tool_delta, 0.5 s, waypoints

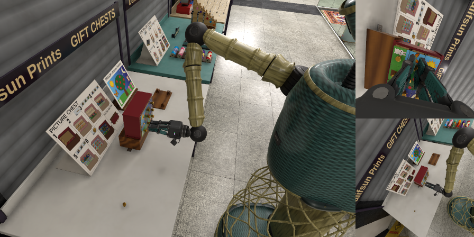R -81 830 877, -97 5 22, -5 -100 0, 9. Base. Camera 987, 3 66 75, 100 -5 0

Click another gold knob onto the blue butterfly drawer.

R496500508495499501491
